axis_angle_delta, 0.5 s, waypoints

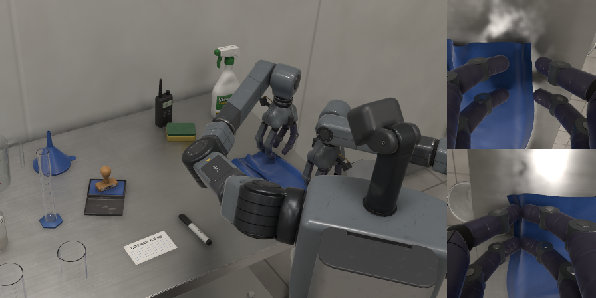R 594 118 23, -1 2 -100, -78 63 2, 0, tips 22 -9 177, 22 9 177, -22 7 177, -22 -10 177. L 733 281 30, -2 1 -100, 78 -63 -3, 30, tips 22 25 176, 22 -24 176, -22 -25 176, -22 25 176. Camera -986 135 1332, 78 14 -61, 23 -97 7

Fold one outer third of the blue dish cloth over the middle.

right position: 0.0 0.0 0.0; thumb: 0.0 1.1 -0.5; index: 0.0 -1.4 -0.6; middle: 0.0 -1.5 -0.7; ring: 0.0 1.6 -0.7
left position: 0.1 -0.2 -1.0; rotation: 0.24 -0.95 -0.18 0.2; gripper: 2.9; thumb: 0.0 0.0 0.0; index: 0.0 0.0 0.0; middle: 0.0 0.0 0.0; ring: 0.0 0.0 0.1
